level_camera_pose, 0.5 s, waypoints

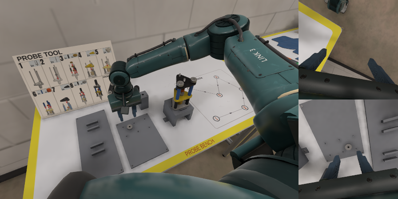R -89 457 351, 0 100 0, -92 0 -40, 44. L -433 391 -14, 0 100 0, -74 0 -68, 110. Base. Head -26 46. Camera 1358, 0 72 70, 100 0 0
R478614338500600500408500460044 L392598247500600500426500432110 B500500500 E500500

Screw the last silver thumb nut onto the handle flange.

R478633338499600500410499457044
